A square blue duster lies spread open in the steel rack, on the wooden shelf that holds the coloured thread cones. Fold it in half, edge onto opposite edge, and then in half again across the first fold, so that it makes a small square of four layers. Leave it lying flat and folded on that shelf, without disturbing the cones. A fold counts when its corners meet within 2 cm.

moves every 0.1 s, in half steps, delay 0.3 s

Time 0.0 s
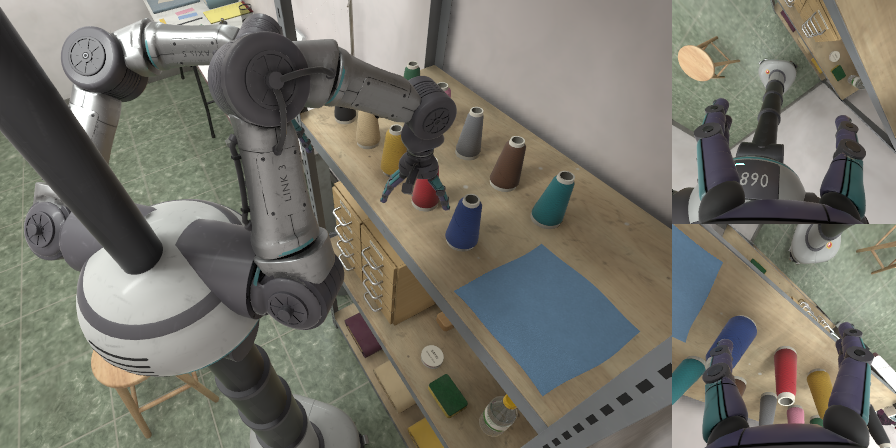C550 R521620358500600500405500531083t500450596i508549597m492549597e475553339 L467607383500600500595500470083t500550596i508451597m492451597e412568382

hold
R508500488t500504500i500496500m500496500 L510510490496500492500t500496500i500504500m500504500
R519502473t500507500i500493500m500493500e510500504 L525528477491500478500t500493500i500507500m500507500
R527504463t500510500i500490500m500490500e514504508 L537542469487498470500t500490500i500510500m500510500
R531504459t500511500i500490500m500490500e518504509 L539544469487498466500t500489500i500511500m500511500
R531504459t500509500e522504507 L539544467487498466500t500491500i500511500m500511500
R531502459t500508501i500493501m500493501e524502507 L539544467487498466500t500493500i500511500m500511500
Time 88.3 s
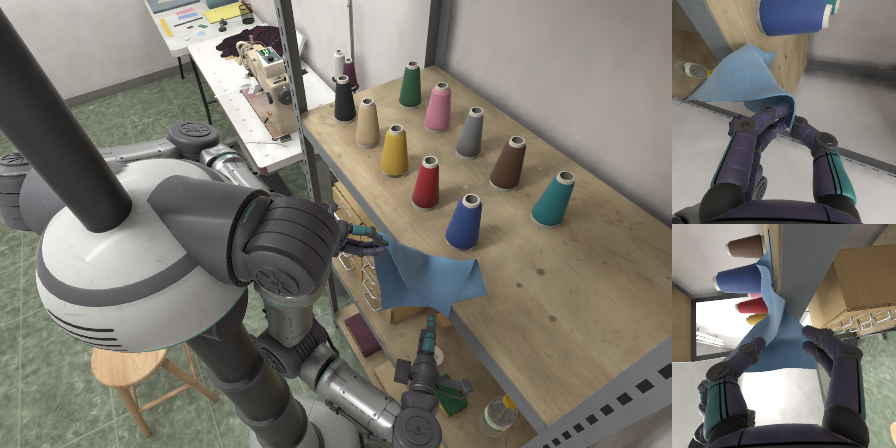C550 R524654318526514596497599486030t500479596i508520596m492520597e470647312 L506627341592538495538407498000t500504597i508499596m492500598e429609384

hold
hold
hold
hold
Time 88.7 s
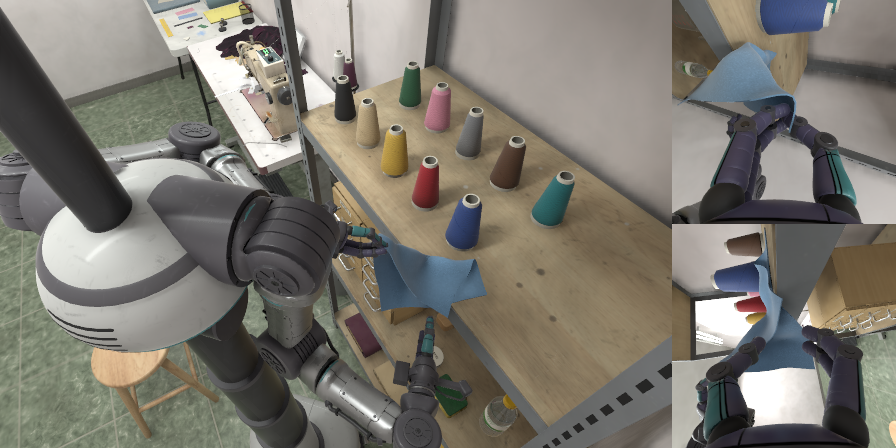C550 R524654318525514596497599486030t500479596i508520596m492520597e470647311 L506627341592538495538407498000t500504597i508499596m492500598e429609383

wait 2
R504498508506510508500e503500522
R509496518509518516500e506500544
R511496522511522518500e508498554
R513496522511522516500e508496552
R511496520508516512500e508494544
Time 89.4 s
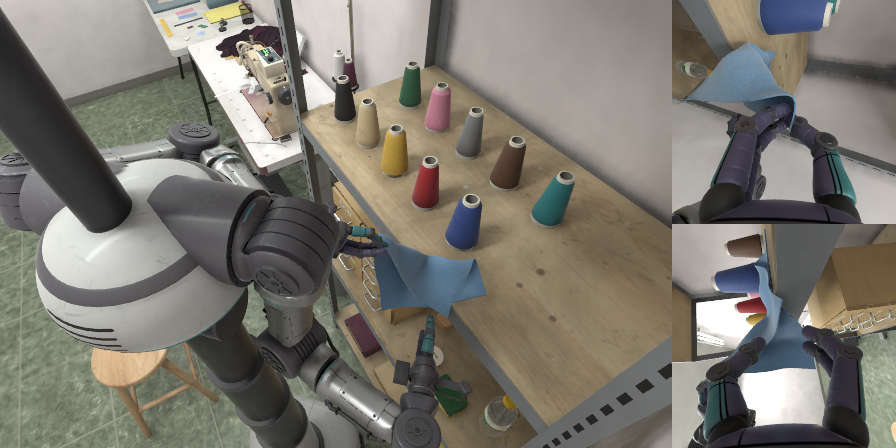C550 R525654318527513595494599488030t500479596i508520596m492520597e470647313 L506627340592538495538407498000t500504597i508499596m492500598e429609383

R511496518504510508500e507494534
R509498518502508504500e505494526
R509498518500506500500
R511498518500504498500
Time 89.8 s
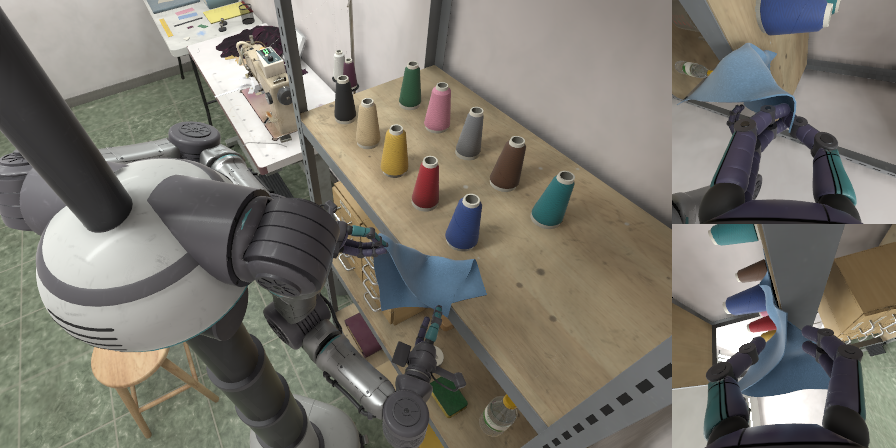C550 R527653323539510591482598497030t500479596i508520596m492520597e472646324 L506627341592538495538407498000t500504597i508499596m492500598e429609383

R511498516500504500500e507496520
R506498510e507496516
hold
hold
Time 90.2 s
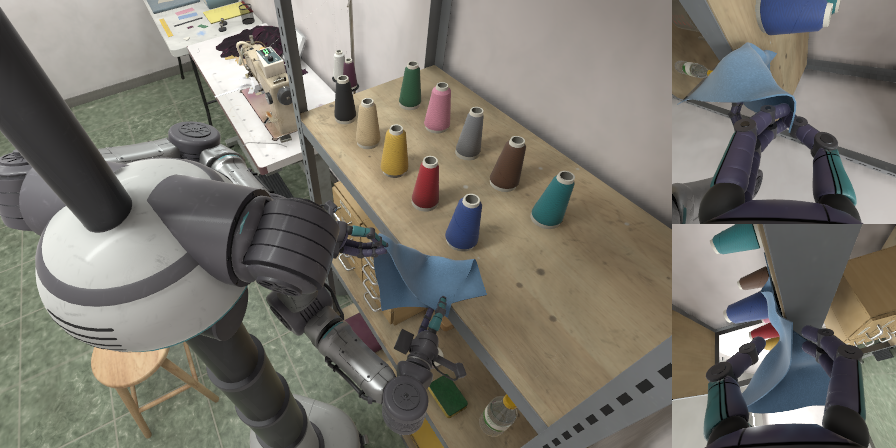C550 R530653327544510589480598499030t500479596i508520596m492520597e473645329 L506627341592538495538407498000t500504597i508499596m492500598e429609383

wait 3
Rt500503500i500497500m500496500
Rt500505500i500496500m500495500
Ri500496500m500495500
Rt500505500i500496500m500495500
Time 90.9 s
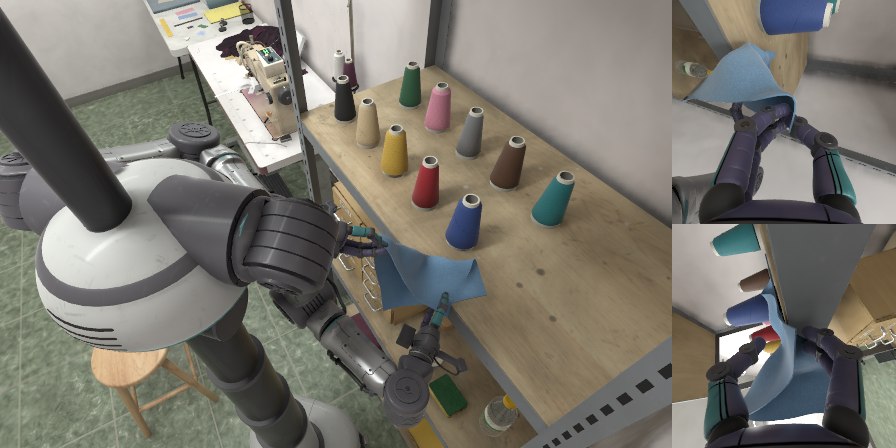C550 R531653328544510589480598499029t500479596i508519596m492520597e474644330 L506627341592538495538407498000t500504597i508499596m492500598e429609383

Rt500505500i500496500m500495500
Rt500505500i500496500m500495500
Rt500505500i500496500m500495500
Rt500505500i500496500m500495500
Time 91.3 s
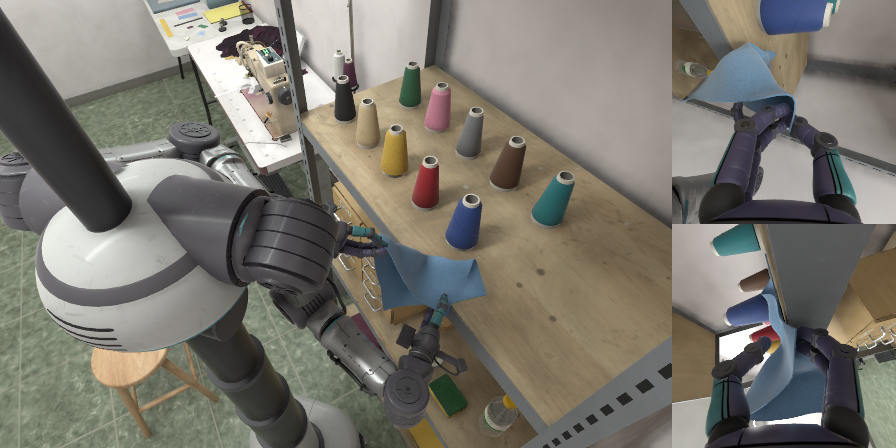C550 R530653328544510589480598499019t500485596i508515596m492514597e474644330 L506627341592538495538407498000t500504597i508499596m492500598e429609383

Rt500505500i500496500m500495500
Rt500505500i500496500m500495500
Rt500505500i500496500m500495500
Rt500505500i500496500m500494500
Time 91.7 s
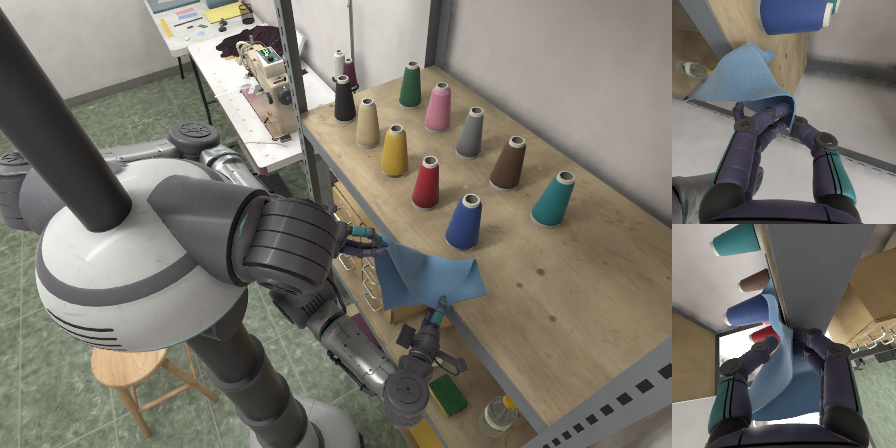C550 R530653328544510589480598499008t500490596i508511596m492509597e474644330 L506627341592538495538407498000t500504597i508499596m492500598e429609383

Rt500505500i500496500m500494500
Rt500506499i500495500m500493499
Rt500507499i500495500m500492499
Rt500503498i500494499
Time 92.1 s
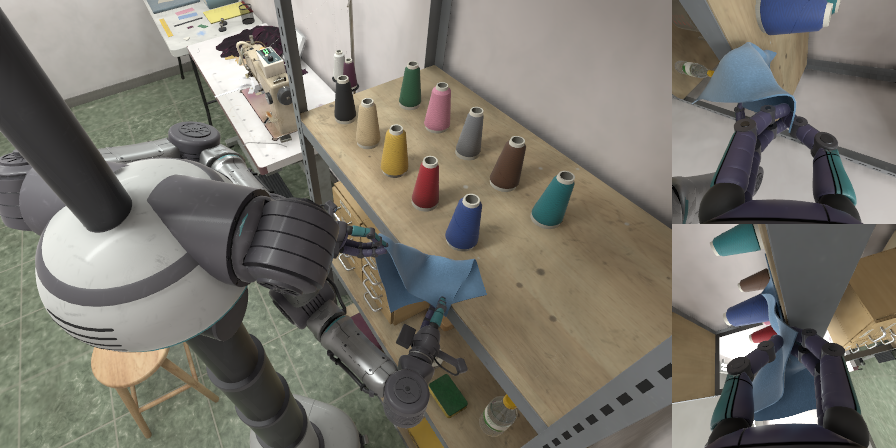C550 R530653328544510589480598499001t500494597i508507597m492505598e474644330 L506627341592538495538407498000t500504597i508499596m492500598e429609383

Rt500503498i500493499
Ri500492499
Ri500494499
Rt500519490i500488493m500485491
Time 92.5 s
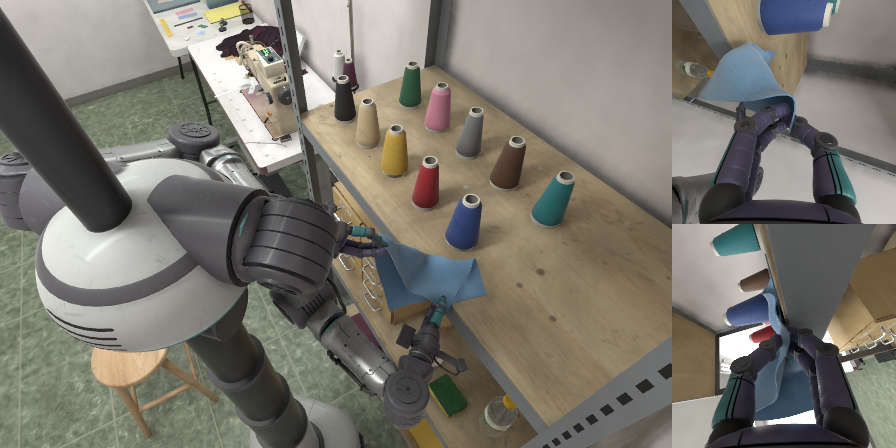C550 R530653328544510589480598499000t500493598i508505598m492503599e474644330 L506627341592538495538407498000t500504597i508499596m492500598e429609383

Rt500530478i500479485m500475483
Rt500535466i500474477m500470474
Rt500534467i500475479m500471476
Ri500477481
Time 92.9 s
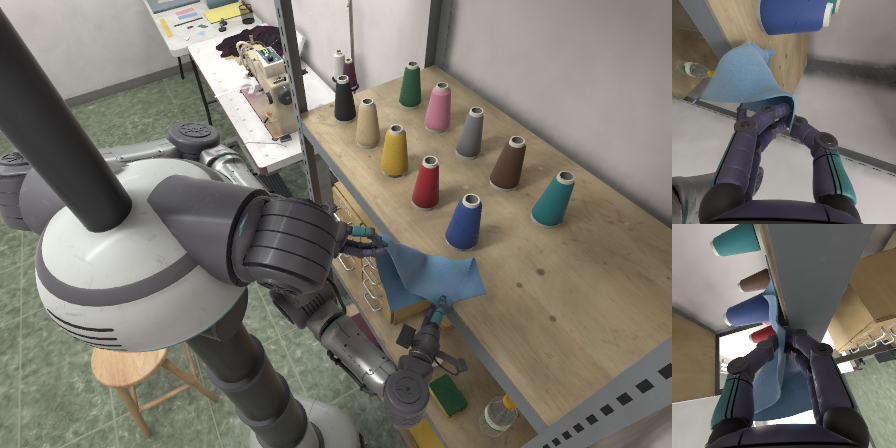C550 R530653328544510589480598499000t500493598i508502597m492500598e474644330 L506627341592538495538407498000t500504597i508499596m492500598e429609383

R500500500t500532468i500478482
R500502500
R500504500t500532469
hold
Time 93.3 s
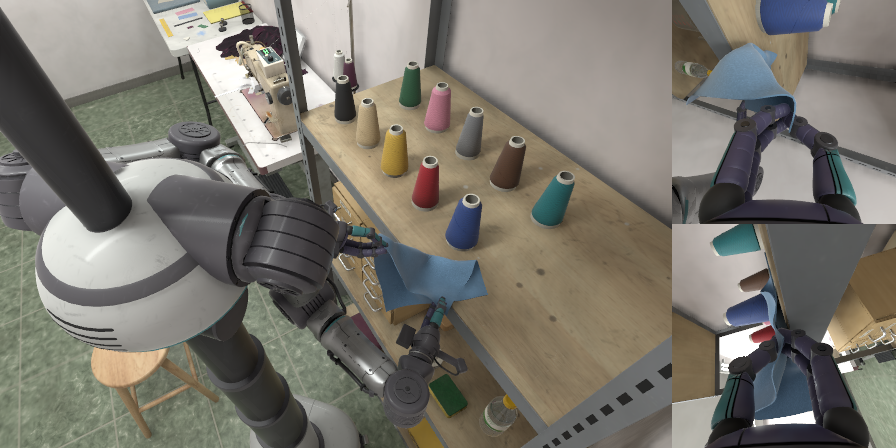C550 R531653328544510589480598499000t500495597i508499595m492500598e474644330 L506627341592538495538407498000t500504597i508499596m492500598e429609383

R498502500
hold
hold
hold
